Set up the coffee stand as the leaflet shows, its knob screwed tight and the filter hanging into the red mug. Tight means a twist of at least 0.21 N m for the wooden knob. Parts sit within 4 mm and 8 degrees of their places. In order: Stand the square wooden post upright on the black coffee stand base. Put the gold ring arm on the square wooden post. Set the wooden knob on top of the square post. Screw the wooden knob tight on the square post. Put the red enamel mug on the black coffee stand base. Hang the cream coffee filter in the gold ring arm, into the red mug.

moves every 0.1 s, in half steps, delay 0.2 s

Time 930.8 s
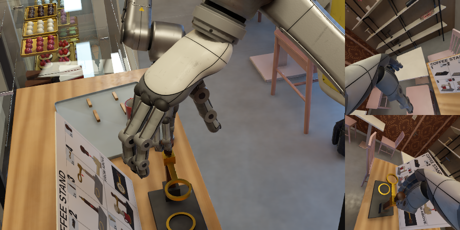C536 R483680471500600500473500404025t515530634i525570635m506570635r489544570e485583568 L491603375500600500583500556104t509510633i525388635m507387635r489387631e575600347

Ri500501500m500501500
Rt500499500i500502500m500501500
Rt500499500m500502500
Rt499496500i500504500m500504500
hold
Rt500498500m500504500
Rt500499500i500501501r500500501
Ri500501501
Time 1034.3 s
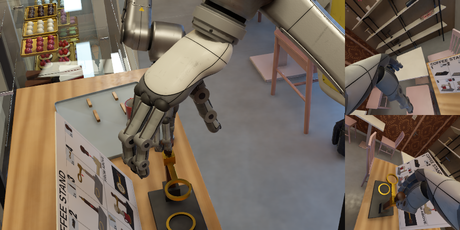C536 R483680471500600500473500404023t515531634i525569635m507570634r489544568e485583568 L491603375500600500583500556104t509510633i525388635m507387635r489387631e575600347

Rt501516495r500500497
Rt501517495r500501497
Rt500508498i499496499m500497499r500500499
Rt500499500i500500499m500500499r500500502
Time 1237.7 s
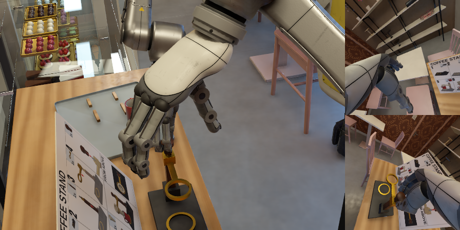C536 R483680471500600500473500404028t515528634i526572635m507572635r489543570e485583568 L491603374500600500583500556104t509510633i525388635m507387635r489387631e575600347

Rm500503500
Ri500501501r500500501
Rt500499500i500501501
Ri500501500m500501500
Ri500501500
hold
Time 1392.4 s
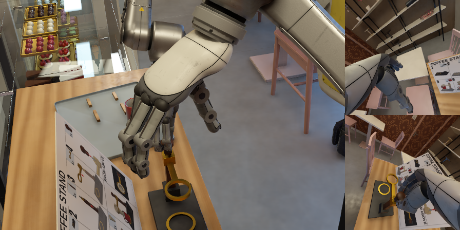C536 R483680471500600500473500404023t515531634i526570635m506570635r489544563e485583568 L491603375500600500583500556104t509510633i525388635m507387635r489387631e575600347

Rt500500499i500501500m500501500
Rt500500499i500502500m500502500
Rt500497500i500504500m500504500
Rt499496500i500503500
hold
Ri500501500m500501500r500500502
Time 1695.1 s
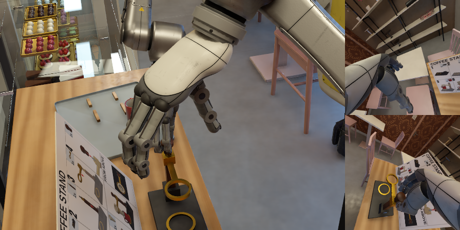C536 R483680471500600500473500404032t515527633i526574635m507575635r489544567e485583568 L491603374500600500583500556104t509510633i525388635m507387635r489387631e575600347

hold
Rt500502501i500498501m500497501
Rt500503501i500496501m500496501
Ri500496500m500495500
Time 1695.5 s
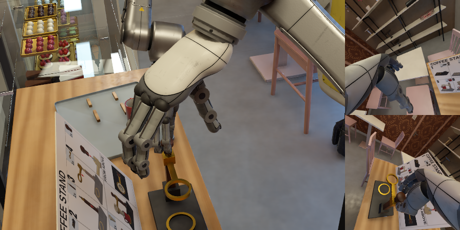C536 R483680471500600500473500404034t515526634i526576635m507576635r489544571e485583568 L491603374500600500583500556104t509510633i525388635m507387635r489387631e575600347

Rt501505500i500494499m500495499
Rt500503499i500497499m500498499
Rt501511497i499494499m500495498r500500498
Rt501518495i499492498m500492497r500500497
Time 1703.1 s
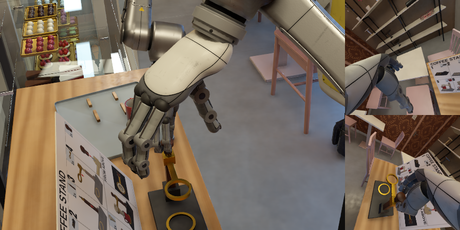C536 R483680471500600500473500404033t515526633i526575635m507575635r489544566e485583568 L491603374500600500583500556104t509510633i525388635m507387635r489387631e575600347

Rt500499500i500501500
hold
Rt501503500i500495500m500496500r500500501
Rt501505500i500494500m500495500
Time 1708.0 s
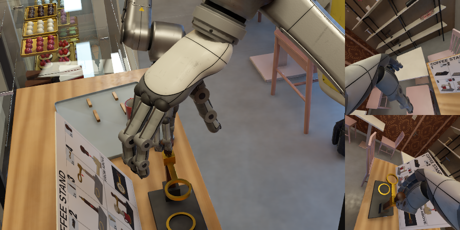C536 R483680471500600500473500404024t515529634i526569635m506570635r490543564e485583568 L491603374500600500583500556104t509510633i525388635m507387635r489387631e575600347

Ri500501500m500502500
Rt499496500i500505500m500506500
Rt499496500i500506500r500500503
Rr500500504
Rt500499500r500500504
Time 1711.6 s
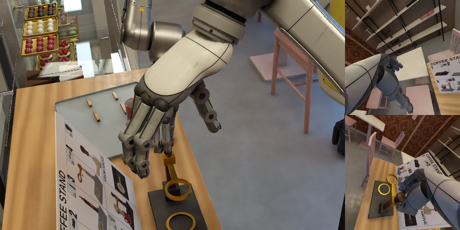C536 R483680471500600500473500404034t515526634i526576635m507576635r489544569e485583568 L491603374500600500583500556104t509510633i525388635m507387635r489387631e575600347

Rt500502501i500498501m500497501r500500501
Rt500503501i500496501m500496501
Rt501504500i500496500m500495500
Rt501505500i500494500m500495500
Rt500503499i500497499m500498499
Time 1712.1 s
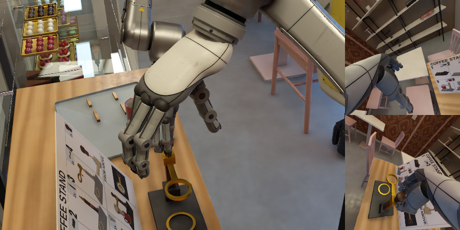C536 R483680471500600500473500404029t515528634i526573636m506572636r489544571e485583568 L491603374500600500583500556104t509510633i525388635m507387635r489387631e575600347

Rt501510498i499495499m500496498r500500498
Rt501518494i499492497m500492496r500500497
Rt502523493i498490497m500490496r500500497
Rt502522493i498490497m500490496r500500497
Rt502522493i498489497m500489496r500500497
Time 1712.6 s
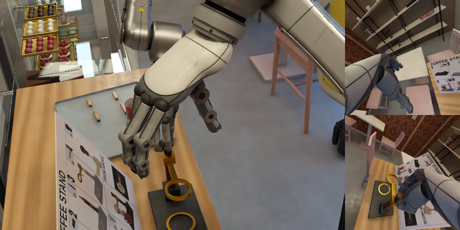C536 R483680471500600500473500404022t515532634i526569635m507570635r489544569e485583568 L491603375500600500583500556104t509510633i525388635m507387635r489387631e575600347

Rt502521493r500500497
Rt501521493r500500497
Rt501520494i499490497m499491497r500501497
Rt500510498i499495499m500495499r500500499
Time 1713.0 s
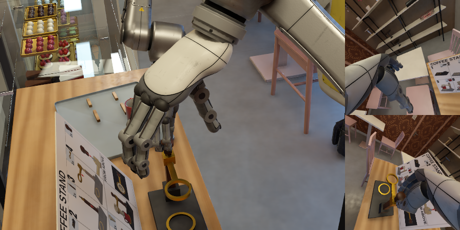C536 R483680471500600500473500404022t515532634i525569635m507569635r489544565e485583568 L491603375500600500583500556104t509510633i525388635m507387635r489387631e575600347

Rt500501500i499500500m501500500r500500502
Rt500499500i500501500m500501500
hold
Ri500501500m500501500
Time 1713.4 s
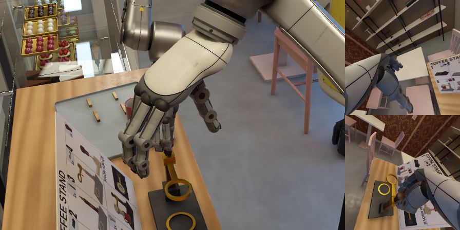C536 R483680471500600500473500404025t515529634i525570635m507571635r489544566e485583568 L491603374500600500583500556104t509510633i525388635m507387635r489387631e575600347

Rt500500499i500501500
Rt499496500i500505500m500505500
Rt499495500i500505500m500506500r500499503
Rr500499504
Rt500498500i500502500m500502500r500500504
hold
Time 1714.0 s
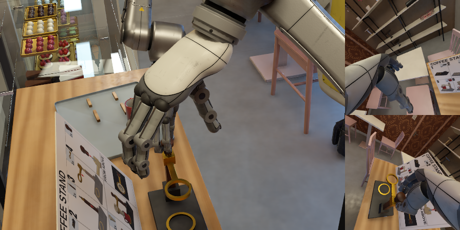C536 R483680471500600500473500404035t514525634i526575635m507577635r489543568e485583568 L491603374500600500583500556104t509510633i525388635m507387635r489387631e575600347

Ri500501500r500500502
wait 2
Rt500503500i500497500m500497500
Rt501504500i500495500m500495500
Rm500495500
Rt501503500i500495500m500495500
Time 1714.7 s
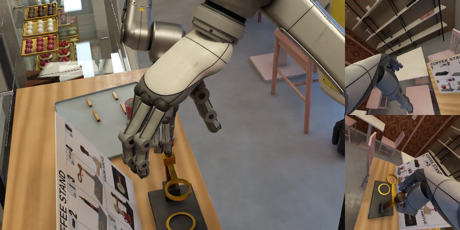C536 R483680471500600500473500404034t514526634i526575635m507576635r490543571e485583568 L491603374500600500583500556104t509510633i525388635m507387635r489387631e575600347

Rt500503500m500496500
hold
Rm500498499
Rt501511497i499494498m499494497r500501498
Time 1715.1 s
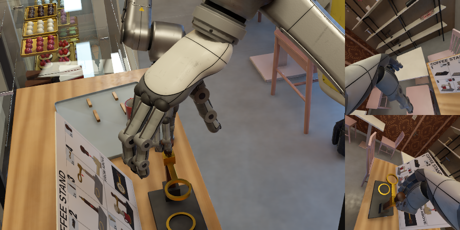C536 R483680471500600500473500404024t515529634i526569635m507570635r489543571e485583568 L491603374500600500583500556104t509510633i525388635m507387635r489387631e575600347

Rt502520494i498490497m499490496r500500497
Rt502522493i498489497m499490496r500500497
Rt502522493i498489497m500489496r500500497
Rt501515496i499492498m500493498r500500497
Rt500514496r500500497
Rt500513497i499493498m500494498r500500497
Rt500512497i499494498r500501497
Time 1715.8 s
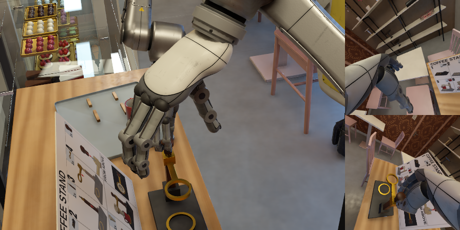C536 R483680471500600500473500404022t515531634i525568635m506569635r490544566e485583568 L491603374500600500583500556104t509510633i525388635m507387635r489387631e575600347

Rt500506499i500497499m500497499r500500499
Rt500501500i500500501m499500500r500500502
Rt500500499i500501500m500501500
Rt500500499
Rt500499500i500501500m500501500
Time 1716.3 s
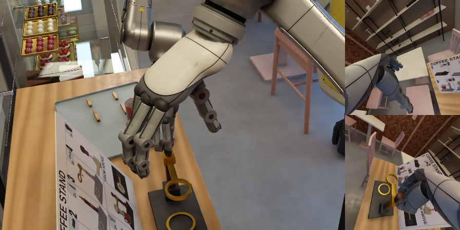C536 R483680471500600500473500404024t515529634i526569636m506570635r490544565e485583568 L491603374500600500583500556104t509510633i525388635m507387635r489387631e575600347

Rt500499500i500501500m500501500
Rt499495500i500506500m500506500
Rr500500503
Rt499497501i500505500r500500504
Rt500500501r500500504
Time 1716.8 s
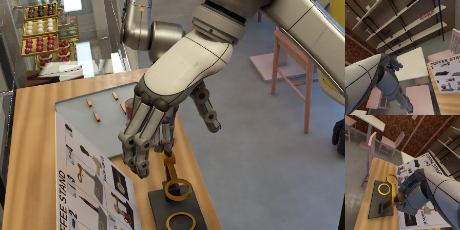C536 R483680471500600500473500404034t514525633i526575635m506575635r489544567e485583568 L491603374500600500583500556104t509510633i525388635m507387635r489387631e575600347

hold
Rt500501500
Rr500500501
hold
Rt501505500i500496500m501497500
Ri500494500m501495500
Rt501505500m500495500
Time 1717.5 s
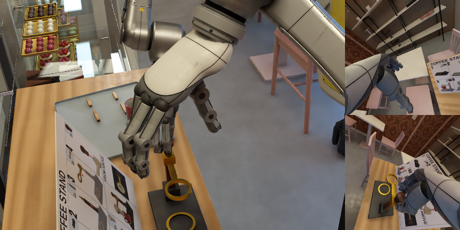C536 R483680471500600500473500404035t514525634i526576636m506576635r489544571e485583568 L491603374500600500583500556104t509510633i525388635m507387635r489387631e575600347

Rt501504500i500495500m500495500
Rt500504499i500499499m500499499
Rt501512497i499495498m500496498r500500498
Rt502520493i499492497m499493496r500500497
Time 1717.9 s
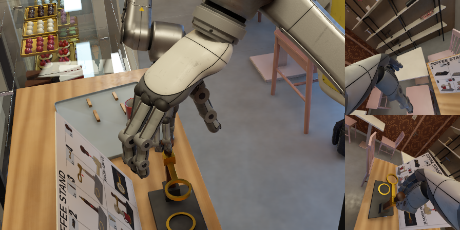C536 R483680471500600500473500404025t515529635i526570636m507571635r489544571e485583568 L491603375500600500583500556104t509510633i525388635m507387635r489387631e575600347

Rt502522493i498490498m499491497r500500497
Rt502521493i498490497r500500497
Rt502522493i498488497m500490497r500500497
Rt501521493r500500497
Rt501520494i499490497m500491497r500500497
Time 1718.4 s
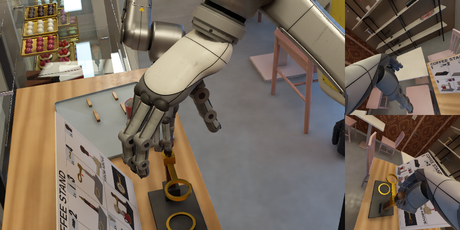C536 R483680471500600500473500404022t516532634i525569635m506570634r489544567e485583568 L491603375500600500583500556104t509510633i525388635m507387635r489387631e575600347

Rt501519494i499491497m500493497r500501497
Rt500510498i499495499m500496499r500500499
Rt500501500i499500500m500499500r500500502
Rt500499500i500501500m500501500
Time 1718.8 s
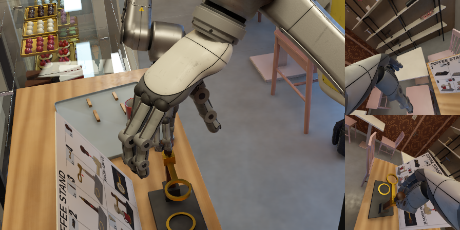C536 R483680471500600500473500404022t515531634i526569635m507570635r489544563e485583568 L491603375500600500583500556104t509510633i525388635m507387635r489387631e575600347

Ri500501500
Ri500501500m500501500
Rt500500499i500501500m500501500
Rt499496500i500505500m500505500
Rt499495500i500505500m500506500r500499503
Rm500504500r500499504
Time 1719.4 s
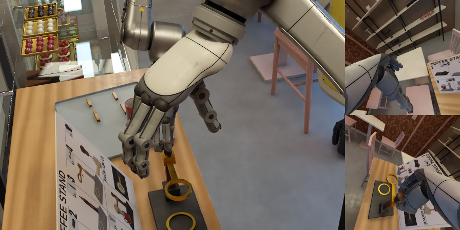C536 R483680471500600500473500404028t515528634i526572635m506572635r489544566e485583568 L491603374500600500583500556104t509510633i525388635m507387635r489387631e575600347

Rt500498500i500502500r500500504
Rr500500503
hold
hold
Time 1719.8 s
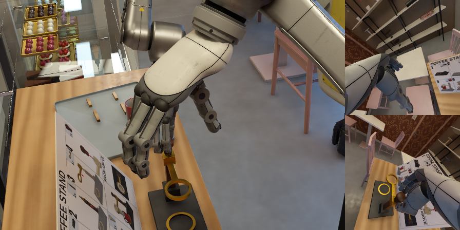C536 R483680471500600500473500404036t514524634i526576635m507576635r490543571e485583568 L491603374500600500583500556104t509510633i525388635m507387635r489387631e575600347

hold
Rt501503500i500497500m500497500
Rt501505500i500495500m500496500
Rm500496500
Rt501504500i500495500m500496500
Rt501503500m500496500
Rt499500500i500499500m500501500
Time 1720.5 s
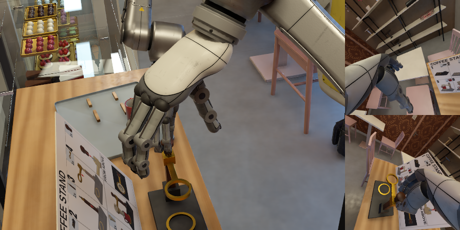C536 R483680471500600500473500404027t515529634i526572635m506572635r490543571e485583568 L491603375500600500583500556104t509510633i525388635m507387635r489387631e575600347

Rt500508498i499497499m500497499r500500499
Rt501518495i499492497m500493497r500500497
Rt502523492i499489496m500490496
Rt502522493r500500497
Rt502522493i498489497m500490497r500500497
Rt502522493r500500497
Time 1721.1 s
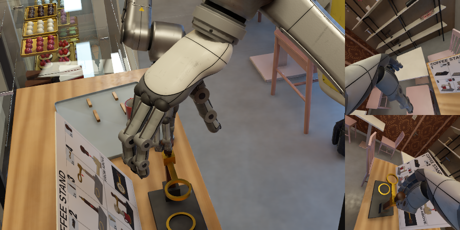C536 R483680471500600500473500404022t516532633i526569635m507570634r490543568e485583568 L491603375500600500583500556104t509510633i525388635m507387635r489387631e575600347

Rt502522493r500500497
Rt501520494r500501497
Rt501519494i499491497m499492496r500501497
Rt501510498i499495499m500496499r500500499
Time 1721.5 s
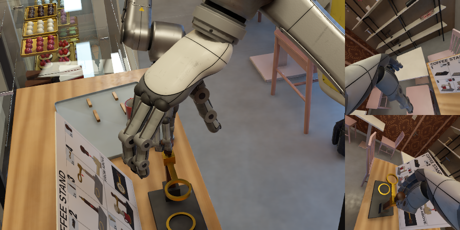C536 R483680471500600500473500404022t515531634i525569635m507569635r490544564e485583568 L491603374500600500583500556104t509510633i525388635m507387635r489387631e575600347

Rt500501500i499500500m501500500r500499502
Rt500499500i500501500m500501500
Ri500501500m500501500
Ri500501500m500501500
Rt500500499i500501500m500501500
Rt499496500i500505500m500505500
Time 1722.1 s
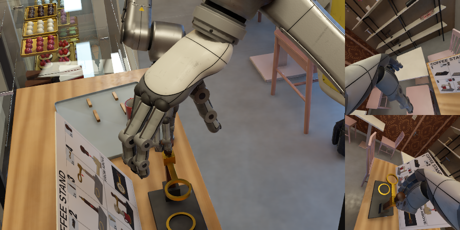C536 R483680471500600500473500404026t515529634i525571635m507571635r490543565e485583568 L491603374500600500583500556104t509510633i525388635m507387635r489387631e575600347

Rt499495500i500505500m500506500r500500503
Rm500504500r500500505
Rt500498500i500502500
Rr500500503
hold
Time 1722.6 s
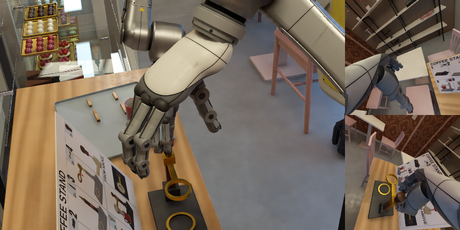C536 R483680471500600500473500404036t514524634i525576635m507577635r490543569e485583568 L491603374500600500583500556104t509510633i525388635m507387635r489387631e575600347

Rr500500501
hold
Rt500503500i500497500m500497500
Rt501504500i500495500m500495500
hold
Rt500503500i500495500m500495500
Rt500503500m500496500
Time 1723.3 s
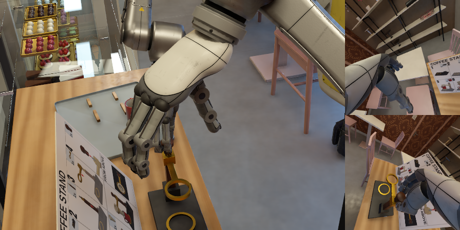C536 R483680471500600500473500404028t515528634i526572635m507572635r490543571e485583568 L491603374500600500583500556104t509510633i525388635m507387635r489387631e575600347

hold
Rm500499499
Rt501512497i499494498m500495498r500501498
Rt502520494i499490497m499491496r500500497
Rt502522493i498489497m499489496r500500497
Rt502522493i498488497m499489496r500500497
Rt501511497i499494498m500495498r500500499
